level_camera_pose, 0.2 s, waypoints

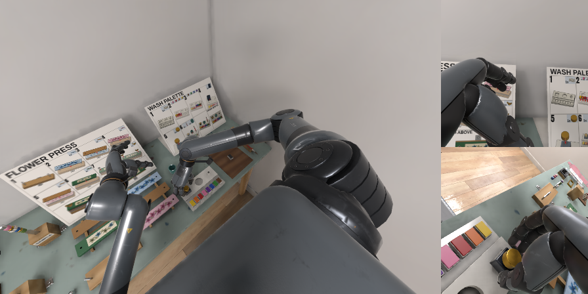R -157 672 281, -1 100 1, -52 1 -85, 40, tips 17 19 124, 26 75 125, 6 74 125, -13 41 67. L -306 462 319, 24 65 73, 79 30 -53, 96, tips 17 13 122, 29 -106 123, 6 -107 125, -18 -107 121. Base. Camera 1535, 0 79 61, 100 0 0
R461668320499600501448501415040t500500500i500500500m500500500r500500500 L424616330524565573579530447096t500500500i500500500m500500500r500500500 B500500500

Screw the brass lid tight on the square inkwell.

R460668320500600500494500400040t500499500i500501500
